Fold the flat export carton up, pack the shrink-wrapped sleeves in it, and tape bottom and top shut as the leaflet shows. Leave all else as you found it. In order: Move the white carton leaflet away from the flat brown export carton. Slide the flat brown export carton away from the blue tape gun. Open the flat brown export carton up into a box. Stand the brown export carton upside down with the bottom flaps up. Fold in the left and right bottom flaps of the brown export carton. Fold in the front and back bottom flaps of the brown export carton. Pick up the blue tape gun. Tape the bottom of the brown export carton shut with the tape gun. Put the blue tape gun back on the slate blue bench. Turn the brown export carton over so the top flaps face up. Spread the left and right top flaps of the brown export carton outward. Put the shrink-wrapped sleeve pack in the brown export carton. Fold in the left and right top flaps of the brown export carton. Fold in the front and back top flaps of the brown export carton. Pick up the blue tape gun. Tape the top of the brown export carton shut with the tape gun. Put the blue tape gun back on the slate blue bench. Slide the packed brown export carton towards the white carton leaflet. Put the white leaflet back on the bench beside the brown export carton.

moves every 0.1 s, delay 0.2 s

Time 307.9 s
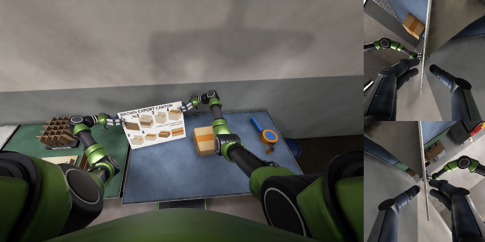C557 R499668383410522464521450416017t500483645i512516647m488517647e557637302 L406669358597521512479550584019t500518645i512483646m488482646e416646275 E500557

Rt500505500i500495500m500495500 Lt500496500i500505500m500504500
Rt500505500i500495500m500494500 Lt500496500i500505500m500504500
Rt500505500i500499500m500494500 Lt500496500i500505500m500504500
Rt500505500m500499499 Lt500496500i500505500m500504500
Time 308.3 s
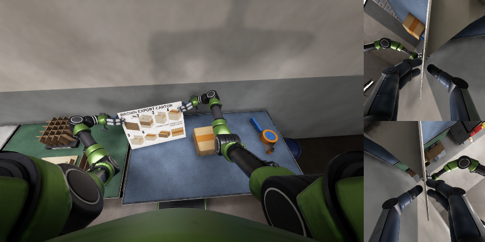C557 R500668383410522464521450416006t500489645i512511647m488511647e557637302 L406669358597521512479550584010t500514645i512488646m488486646e416646275 E500557

Rt500502499i500497499m500497499 Lt500496500i500505500m500504500
Rt500509495i500490496m500490495 Lt500496500i500500499m500504500
Rt500516490i500484493m500483492 Lt500498500i500499499m500504500
Rt500520488i500482491m500481490 Lt500499500i500502499m500501500
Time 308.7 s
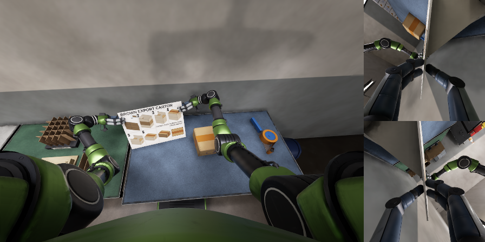C557 R499668383410522464521450416000t500493645i512509646m488509647e557637302 L406668359597521512479550584001t500509646i512491647m488491647e416646275 E500557

Rt500519489i500483492m500482491 Lt500492496i500509497m500506497
Lt500484491i500515494m500513493
Lt500478487i500518492m500517491
hold
Lt500480489
hold
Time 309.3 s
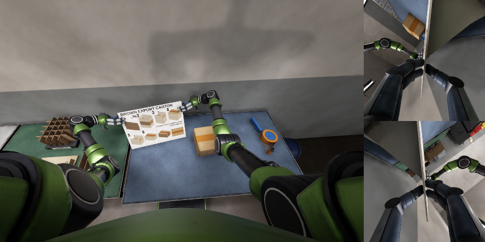C557 R499668383410522464521450416000t500494644i512508646m488508646e557637302 L406669359597521512479550584000t500507644i512493646m488493646e416646275 E500557

hold
R502497495 L501496496
R503495492 L502493493
R503491491 L502489493
R503487493 L502485496
R503480495500501501500 L501480499501501500500
R503474496500502500500 L501474502500502500500
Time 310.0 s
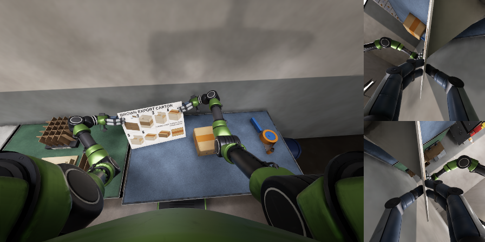C557 R500667381410523464521450416000t500494644i512507646m488508646e557638300 L407667357597521512479550584000t500507644i512493646m488492646e417646274 E500557

R503466495500502500500 L500466503
R505460493500503500500 L501459503500503500500
R512454489500503501500 L509453501500504500500
R521451483500504500500 L519450500500504500500
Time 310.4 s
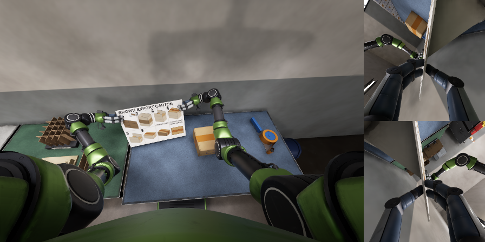C557 R500660380409523465520450416000t500494644i512507646m488508646e557640298 L407660358597521510480550584000t500507644i512493646m488492646e416646275 E500557

R536453477500505500500 L533451496500505500500
R549457473500506500500 L545455491500506500500
R558464469499506501500 L554462488500507500500
R562470467499506501500 L559468487500507500500
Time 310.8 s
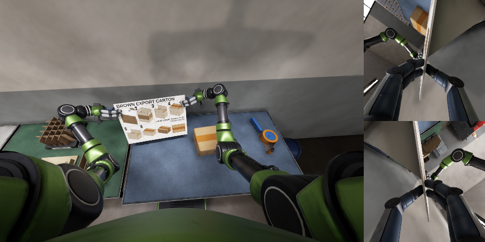C557 R506645376408523470516450415000t500494644i512507646m488508646e560643293 L411645358597522506483550585000t500507644i512493646m488492646e417645277 E500557

R561474467499505501500 L559473487500506499500
R558477468500505500500 L558476488500506499500
R553480470500504500500 L553480489500505499500
R547482472500504500500 L547482489500505499500
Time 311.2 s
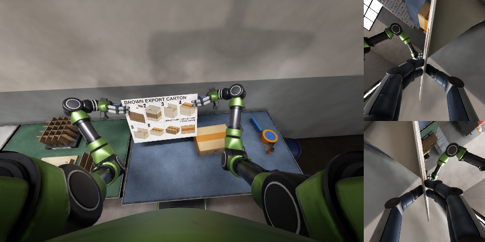C557 R524635367405522476510450414000t500494644i512507646m488508646e566647285 L429634355598522499489550586000t500507644i512493646m488492646e423648276 E500557

R540485477500503500500 L540485490500504499500
R534487481500503500500 L533488491500503500500
R526490485 L525491493500503500500
R519493489 L518492495
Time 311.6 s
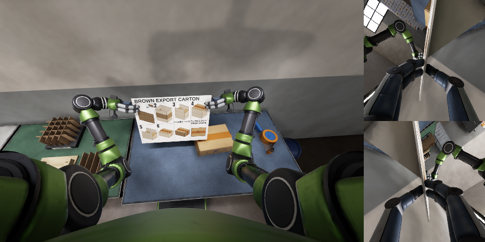C557 R540629358404523482505450413000t500494644i512507646m488508646e571649281 L444628352597521494494550586000t500507644i512493646m488492646e429650275 E500557

R511495492 L511494496
R506497496
hold
hold
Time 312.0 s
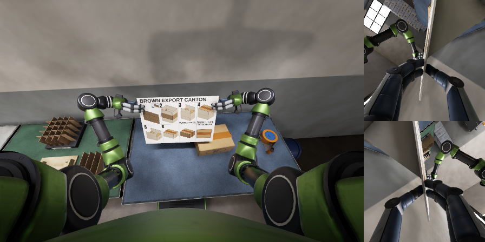C557 R547627354404522483503450413000t500494644i512507646m488508646e573649279 L451626350597522491497550587000t500507644i512493646m488492646e431650274 E500557

hold
hold
Lt500481489i500517491
L499500499
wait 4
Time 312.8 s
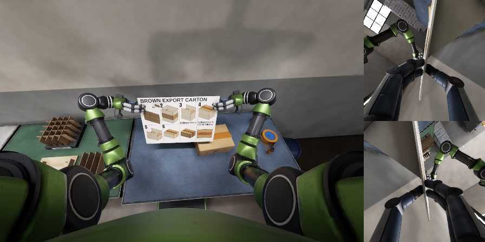C557 R548626354404522483504450413000t500494644i512507646m488508646e574649279 L452626350597521491497550587000t500507644i512494646m488492646e432651274 E500557

B496496501
B489488502
R502499497 B481479503
R505498495500501501500 B474471504
B468463505
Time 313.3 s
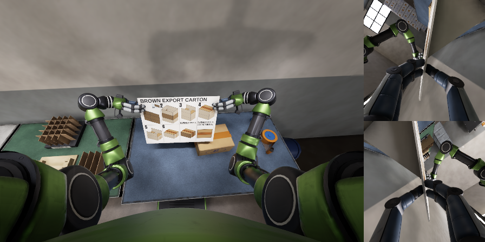C558 R548626353404523483504450413000t500493644i512507646m488508646e577649276 L452626349597521491497550586000t500507644i512494646m488492646e435651271 E500557

B463457506
B459453507
B456451508
B455450508
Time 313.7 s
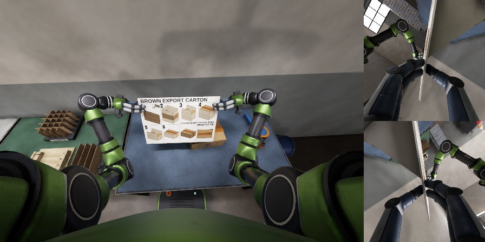C557 R548626354404522484503450413000t500493644i512507646m488508646e574649278 L452626349597521491497550587000t500507644i512494646m488492646e432651274 E500557

B456450508
B458452507
B461455507
B465460506
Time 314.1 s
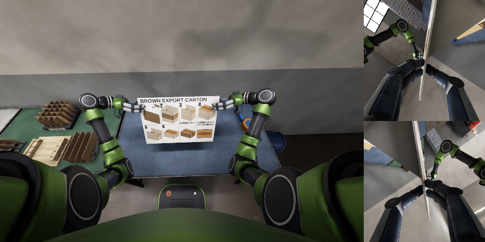C557 R547626354404522484503450413000t500493644i512507646m488508646e574649279 L452626350597521491497550587000t500507644i512494646m488492646e432651274 E500557

B470467505
B477475504
B485483503
B492491501
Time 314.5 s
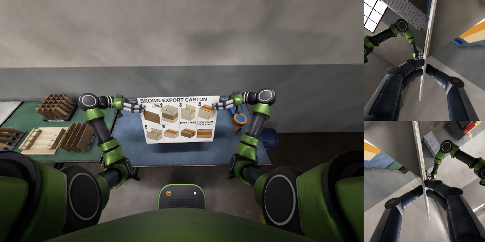C557 R547626355404522484504450413000t500493644i512507646m488508646e572649280 L451626350597522491496550587000t500507644i512494646m488492646e430651275 E500557

hold
hold
hold
hold
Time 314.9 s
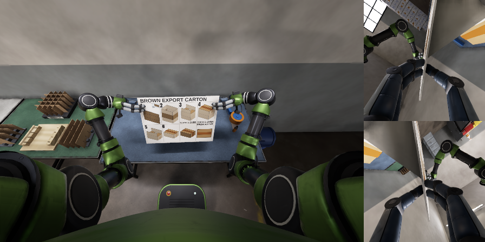C557 R547626355404522484503450413000t500493644i512507646m488508646e573649280 L451626350597522491497550587000t500507644i512494646m488492646e431651275 E500557

hold
hold
hold
hold
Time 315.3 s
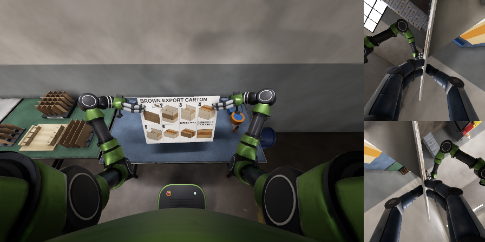C557 R547626354404522484503450413000t500493644i512507646m488508646e574649279 L452626350597521491497550587000t500507644i512494646m488492646e432651274 E500557

hold
hold
hold
R501499493 L502499496500501500500
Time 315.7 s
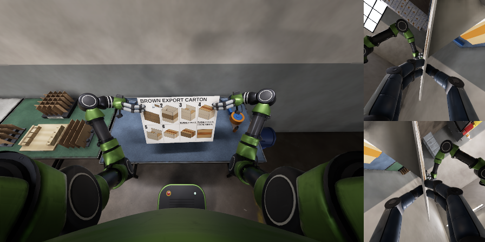C557 R547626354404522484503450413000t500493644i512507646m488508646e574649279 L452626350597521491497550587000t500507644i512494646m488492646e432651274 E500557

R501499488500501500500 L503499494
R502499481 L504500489500502500500
R503501476500502499500 L504503483500502500500
R503510476 L504512481500502500500
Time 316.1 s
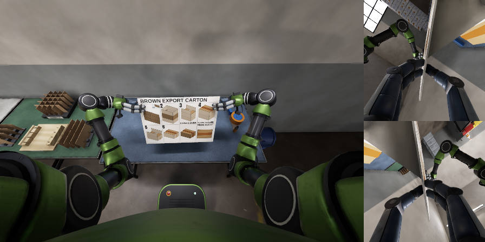C557 R548626353404522484503450413000t500494644i512507646m488508646e573650278 L452626349597521491497550587000t500507644i512494646m488492646e432651274 E500557

R502521479 L504523482
R502535485500501500500t500518490i500483492m500482492 L503535488
R501545491 L502545494
R500553495 L500553498
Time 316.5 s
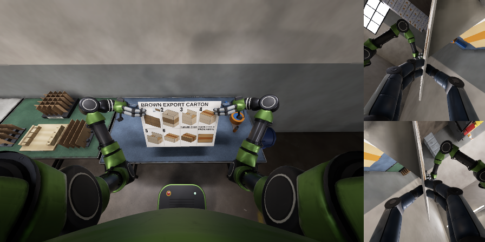C557 R549629346404523486501450413000t500494644i512507646m488508646e572652272 L453629344597521489499550587000t500507644i512494646m488492646e434652270 E500557

R499557498 L500556500
R499555498 L499555499
R500551498 L500551498
R500544498 L500545498
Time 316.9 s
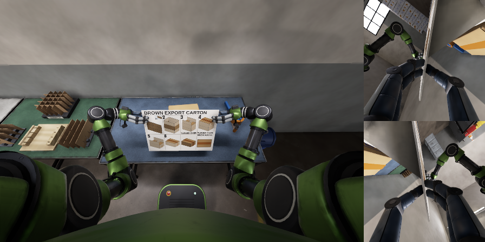C557 R549645345404522486501450413000t500493644i512507646m488508646e569655264 L453645343597521488500550587000t500507644i512494646m488492646e437655263 E500557

R500539499 L501539498
R500531500 L501532498
R500525500 L501525498
R500518499 L501518498t500481490i500517491m500517491
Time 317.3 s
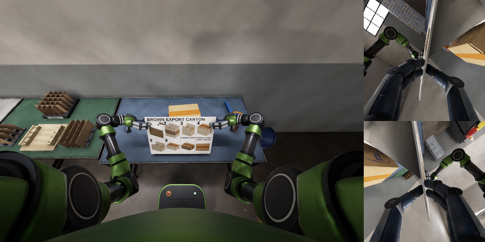C557 R549660344404522486501450413000t500493644i512507646m488508646e567656260 L453660343597521488500550587000t500507644i512494646m488492646e439656260 E500557

R500513499 L501512498
L501507498
hold
hold
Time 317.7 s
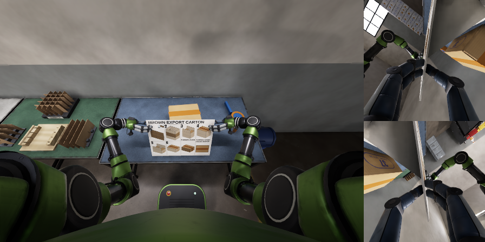C557 R549667345404522486501450413000t500493644i512507646m488508646e567656259 L453667343597521489499550587000t500507644i512494646m488493646e440656258 E500557

hold
Rt500514493i500487494m500487495 Lt500486493i500514493m500512494
Rt500505498i500495498m500496498 Lt500495498i500505498m500504498
Rt500499500i500501500m500501500 Lt500501500i500499500m500499500
Rt500498500i500502500m500502500 Lt500502500i500498500m500498500
Rt500497500i500503500m500503500 Lt500503500i500497500m500497500
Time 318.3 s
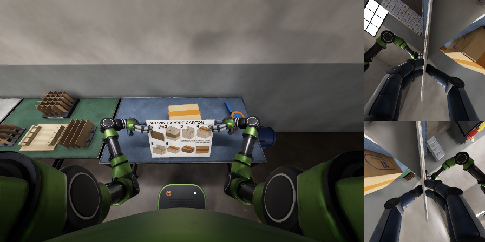C557 R549668345404523486501450413000t500492645i512507646m488508646e567656259 L453668343597521489499550587000t500508645i512493646m488492646e440656258 E500557

Rt500497500i500504500m500504500 Lt500504500i500496500m500496500
Rt500487500i500512500m500512500 Lt500513500i500488500m500488500
Rt500485500i500515500m500515500 Lt500515501i500485501m500485501
R500500499
Rt500494500i500507500m500507500 Li500493500
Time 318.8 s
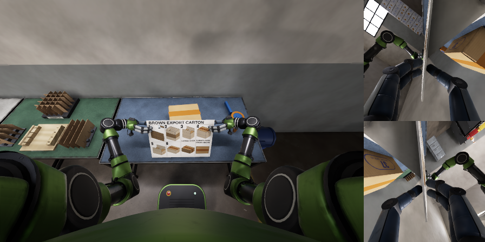C557 R549668345404523486501450413011t500486645i512513646m488513646e566656259 L454668343597521489499550587011t500515645i512487646m488487646e440656258 E500557

Rt500497501
Lt500501500
R501499499t500498500i500502500m500502500 L499499499t500502500i500498500m500498500
R506497499t500499500 L494498500
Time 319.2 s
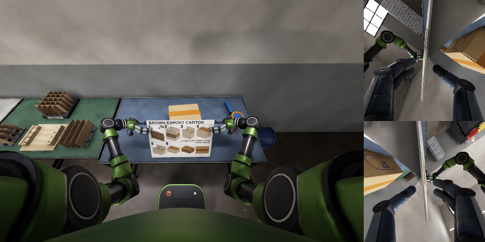C557 R549668345404523486501450413036t500473646i512526646m488526647e566656259 L453668343597521489499550587035t500526646i512475646m488475647e440656258 E500557

R513495500t500498500i500503500m500503500 L487496501t500503500i500497500m500497500
R522494501m500502500 L478494503
R529493503t500497500i500503500m500503500 L471493504t500503500i500497500m500497500
R532492504 L469492504
R530492504 L470493503
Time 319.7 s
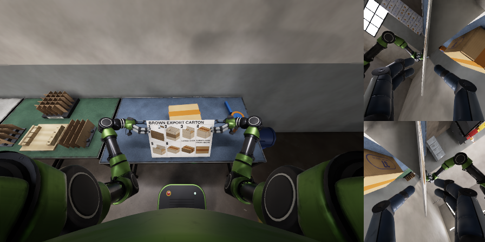C557 R552667345404523486501450413040t500471645i512528646m488528647e568656261 L450668344597521489499550587040t500529646i512472646m488472647e438656260 E500557

R522494502 L479495502
L488497500
hold
hold
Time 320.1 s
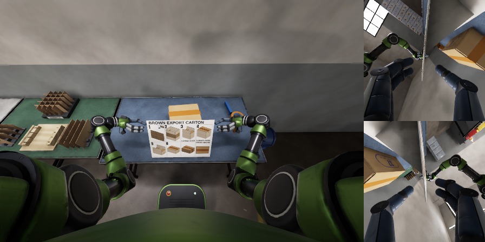C557 R562665346404523486501450413044t500469645i512530646m488530647e572654265 L440666345597521489499550587044t500531646i512470646m488470647e433654264 E500557

R500499499
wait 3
R499500500
hold
hold
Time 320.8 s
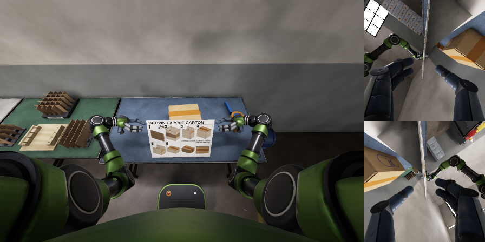C557 R563665346404523486501450413044t500469645i512530646m488530647e572654265 L440665345597521489499550587044t500531646i512470646m488470647e433654265 E500557

hold
Rt500496500i500504500m500504500 Lt500504500i500496500m500496500
Rt500487500i500513500m500513500 Lt500512500i500488500m500487500
Rt500480500i500520500m500520500 Lt500520500i500480500m500480500
Rt500475500i500525500m500525500 Lt500525500i500475500m500475500
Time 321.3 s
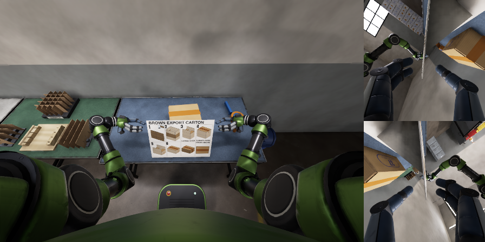C557 R563665347404523486501450413048t500467645i512532646m488532647e572654265 L440665345597521489499550587048t500533646i512468646m488468647e433654265 E500557

Rt500474500i500527500m500525500 Lt500526500i500475500m500475500
Rt500479500i500525499m500521500 Lt500524500i500476500m500476500
Rt500488500i500516499 Lt500515499
Rt500492499m500509499 Lt500508499i500491499m500492499
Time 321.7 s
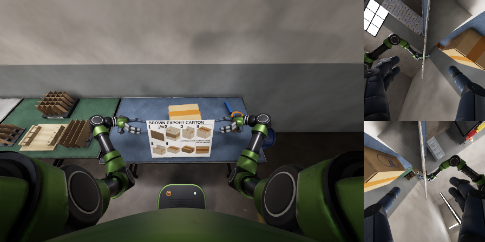C557 R563665347404523486501450413109t500436646i512563647m488562647e572654265 L440665345597521489499550587108t500563646i512439647m488438647e433654265 E500557

hold
Rt500497500
hold
hold
hold
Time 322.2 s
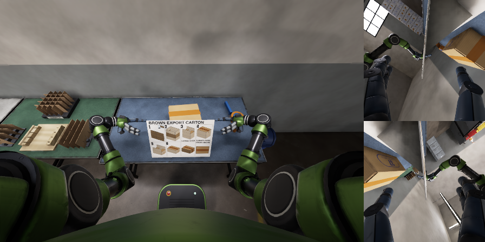C557 R563665347404523486501450413126t500425646i512574646m488574646e572654265 L440665345597521489499550587126t500576645i512426646m488426647e433654265 E500557

R506496499 L495496499
R512492499 L488492499
R522487499 L478487499
R529484499 L470483499500501500500
R534481499 L465480499
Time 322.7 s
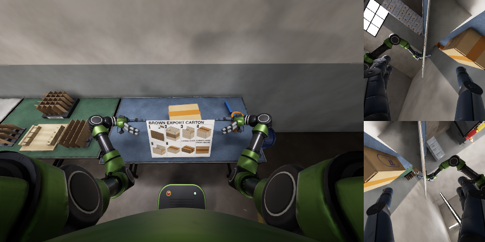C557 R565664347404523486501450413126t500425646i512574646m488574646e574653267 L438664345597521489499550587126t500576645i512426646m488426647e432653266 E500557

R535480499 L464479499
R530481499 L469481499
R524485499 L476484499
R515490499 L485490498
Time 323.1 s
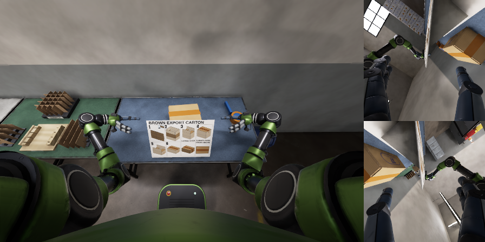C557 R574659347404523486501450413126t500425646i512574646m488574646e578652270 L428659345597521488500550587126t500576645i512426646m488426647e427651269 E500557

hold
hold
hold
hold
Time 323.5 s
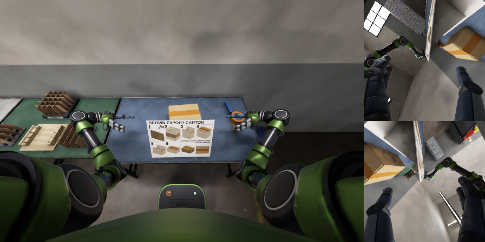C557 R580655347404523486501450413126t500425646i512574646m488574646e582650272 L422655345597521488500550587126t500576645i512426646m488426647e423649272 E500557

hold
hold
hold
hold
